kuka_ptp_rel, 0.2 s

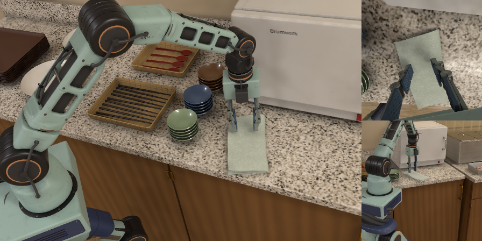R joints 3 43 12 85 -11 53 -53, 595 49 867, 1 -1 -100, 91 -42 1, 47. Torso joints 313. Camera 262 -741 1734, 13 71 -69, 93 -33 -16

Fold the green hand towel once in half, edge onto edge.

PTP_REL {A1 -0.04, A2 0.28, A3 -0.05, A4 0.08, A5 -0.06, A6 -0.35, A7 0.05}
